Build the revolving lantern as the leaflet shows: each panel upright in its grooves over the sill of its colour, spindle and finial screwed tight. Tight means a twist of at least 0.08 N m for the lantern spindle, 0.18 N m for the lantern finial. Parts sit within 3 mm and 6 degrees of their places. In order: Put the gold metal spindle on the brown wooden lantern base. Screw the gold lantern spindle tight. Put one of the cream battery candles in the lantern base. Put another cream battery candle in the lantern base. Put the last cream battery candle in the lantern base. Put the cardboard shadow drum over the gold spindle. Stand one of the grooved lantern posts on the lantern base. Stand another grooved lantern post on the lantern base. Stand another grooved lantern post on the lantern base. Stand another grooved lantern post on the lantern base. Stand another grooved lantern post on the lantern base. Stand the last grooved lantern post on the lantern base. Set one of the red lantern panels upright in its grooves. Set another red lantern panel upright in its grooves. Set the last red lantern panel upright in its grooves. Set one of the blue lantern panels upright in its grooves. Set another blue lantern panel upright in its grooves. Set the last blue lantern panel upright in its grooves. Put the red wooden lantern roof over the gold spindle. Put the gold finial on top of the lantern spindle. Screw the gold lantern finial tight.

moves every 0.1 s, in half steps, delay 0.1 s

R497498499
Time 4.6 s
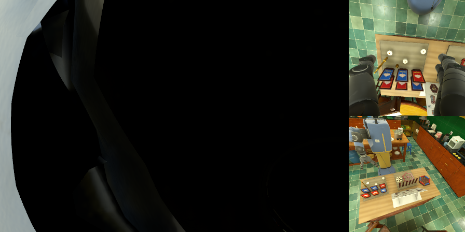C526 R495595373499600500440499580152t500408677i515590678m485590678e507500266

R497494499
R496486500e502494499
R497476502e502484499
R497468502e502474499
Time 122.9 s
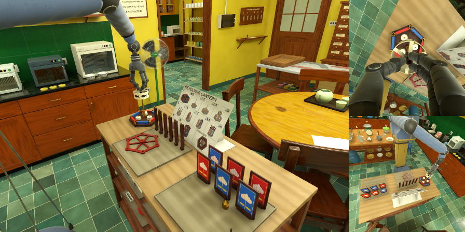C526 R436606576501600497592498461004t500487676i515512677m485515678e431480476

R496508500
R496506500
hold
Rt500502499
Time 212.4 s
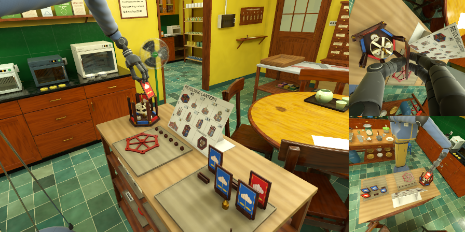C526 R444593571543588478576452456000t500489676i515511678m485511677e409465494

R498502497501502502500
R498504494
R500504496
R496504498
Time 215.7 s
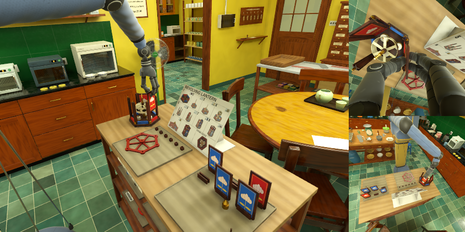C526 R455614564505600499586495449001t500488676i515511678m485512678e438479467

R496552500t500503499i500497499m500498499
R498536501t500502499
R497518499m500498499
hold
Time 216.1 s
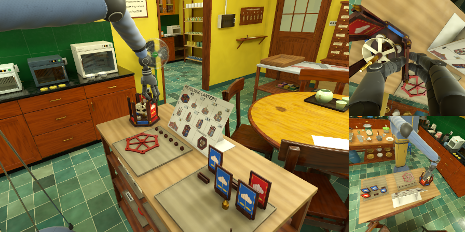C526 R455626564505600499586496450002t500487677i515511678m485512678e437488469

Ri500498499
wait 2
Rm500499500
hold
R496498500
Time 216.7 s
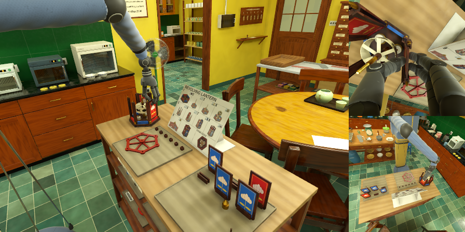C526 R455627564505600500586496450002t500487677i515511678m485512678e438488469

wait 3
Rt500501500i500499500
Rt500501500i500499500m500499500
Rt500498500i500502500m500502500
Rt500497500i500503500m500503500
Rt500496500i500504500m500505500
Rt500493500i500507500m500507500
Rt500494500i500506500
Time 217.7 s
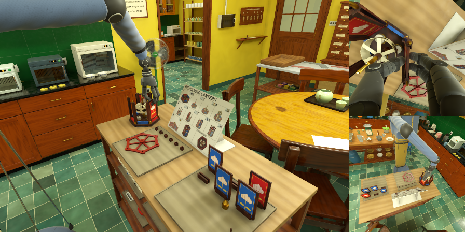C526 R455628564505600500586496450008t500484677i515514678m485515678e437488469

Ri500505500
hold
hold
R497484499
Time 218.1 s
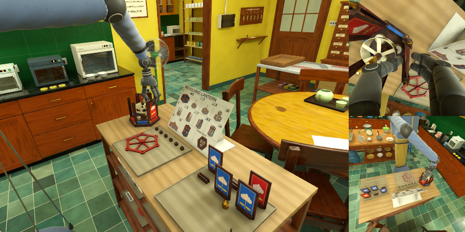C526 R455627564505600500586496450019t500479677i515520678m485520678e438488469

R496462500
R497440499
R499424498500502500500
R510422482501506502500
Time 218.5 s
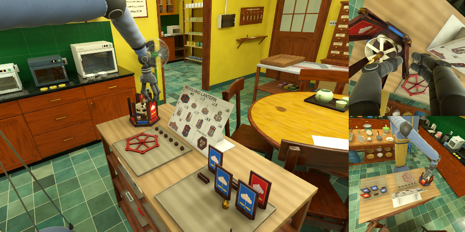C526 R454621564505600500586496450019t500478677i515520678m485520678e438484467

R524438459501514502500
R545460429501522502500t500499500
R560480408501530502500
R568494395501534502500
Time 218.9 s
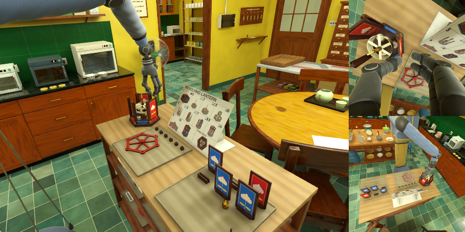C526 R460608556505600501581497442020t500478677i515520678m485520678e444475456

R570502390499536503500e541504412
R568506391498536501500i500501500m500501500e536508415
R566504392500536500500e534512412
R566506392500536500500
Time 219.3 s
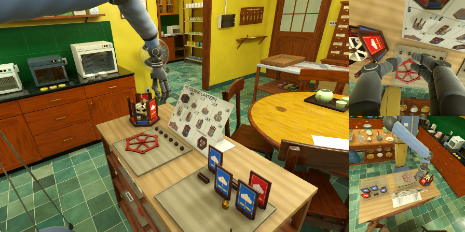C526 R476608533504600500563498423021t500477677i515521678m485521678e454474436

R570506390500536500500
R570508390500536500500t500499500i500501500m500501500
R568508391501534502500
R568506391501534502500
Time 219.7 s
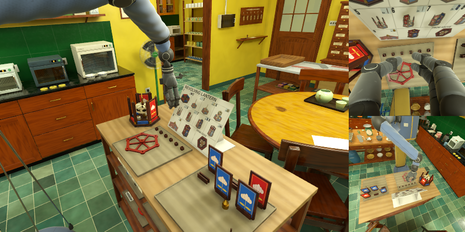C526 R491610510503600500540499408022t500477677i515521678m485521678e460477414

R570504390500536500500
R568504391500536500500t500499500e508512431
R566504392500536500500e506514435
R567504393500536500500
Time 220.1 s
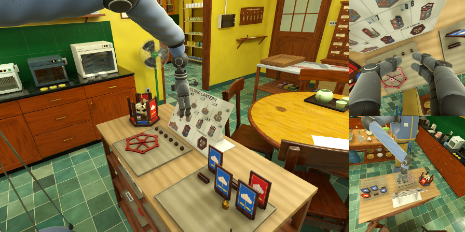C526 R507612486502600500515500401023t500476677i515522678m485522678e463480395

R568506391500536500500
R570506390500536500500i500501500m500501500
R570506390499536498500
R568506391499536498500
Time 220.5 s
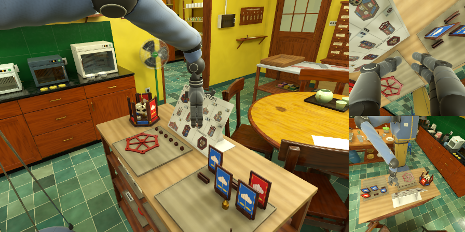C526 R522614463501600500488500401024t500476677i515522678m485522678e463483380

R566504392500536500500e499520468
R566504392500536500500t500499500i500501500m500501500
R568504391499534498500
R567506389499534498500
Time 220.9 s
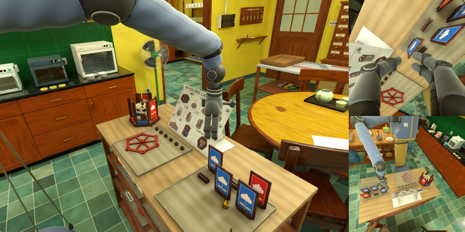C526 R538616439500600500462500407025t500476677i515523678m485523678e463486370

R568506391499536498500
R568504391500536500500
R567504393500536500500
R564504395499534498500
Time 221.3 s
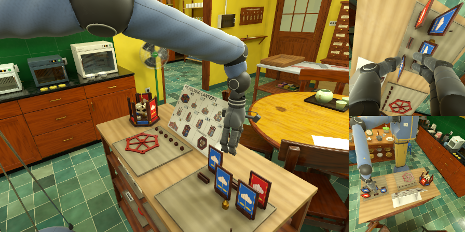C526 R553618416500600500440500420026t500475677i515524678m485524678e462492365

R561504402497532499500
R548500420497528499500
R532500446498520497500
R517498468498510497500
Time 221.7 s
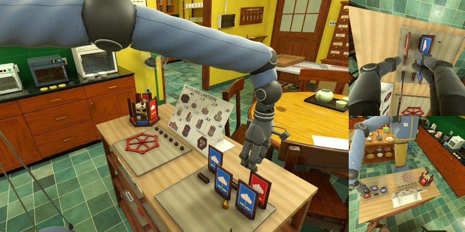C526 R566620397499600500424499435026t500475677i515524678m485524678e463500372

R502496485499504498500
hold
hold
hold
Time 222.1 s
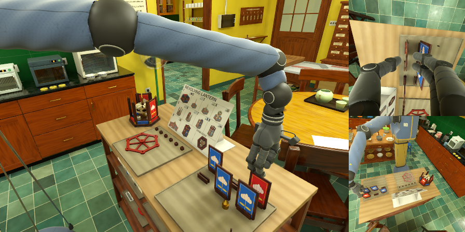C526 R570620390500600500419500441026t500475677i515524678m485524678e463502375

R491512501
R491530501t500501500i500499500m500499500e500540540
R491546501t500505499i500497499m500496499e498550546
R490548499499500498500t500504500i500496500m500496500e498562546
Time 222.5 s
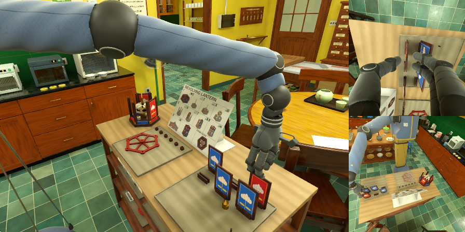C526 R570623391499600500419500441026t500475677i515524678m485524678e463504377

R490542499t500503499i500497499m500497499e497564544
R490532499t500507498i500494499m500495499e495552541
R490516499t500505500i500495500m500495500
hold
